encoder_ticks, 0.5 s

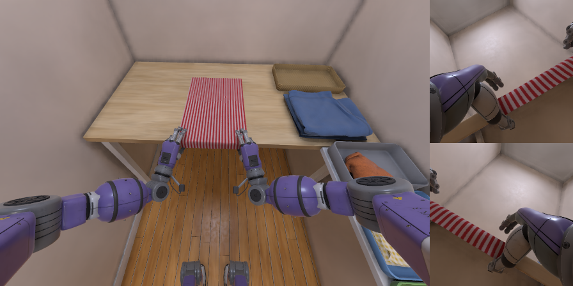R joints 66 33 -106 79 -76 -79 140, 533 -104 797, 90 18 -39, 39 7 92, 75, tips 15 2 125, 24 92 125, 6 92 125, -10 40 66. L joints 57 38 -89 77 -91 -66 147, 542 135 797, 89 -23 -40, -39 10 -92, 75, tips 15 -2 125, 24 -92 126, 7 -92 126, -10 -40 66. Torso joints 440. Base. Head 0 54. Camera 155 0 1314, 58 0 -81, 0 -100 0
2798,2424,841,2949,1185,1148,3642,75,15,2,125,24,92,125,6,92,125,-10,40,66,2694,2485,1036,2928,1018,1295,3720,75,15,-2,125,24,-92,126,7,-92,126,-10,-40,66,440,0,0,2048,2047,2666

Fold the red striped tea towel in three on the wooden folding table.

2802,2427,844,2953,1179,1144,3641,75,15,1,125,24,92,125,6,92,125,-10,40,66,2696,2486,1038,2927,1007,1285,3725,75,15,-2,125,24,-92,126,7,-92,126,-10,-40,66,441,0,0,2048,2047,2665
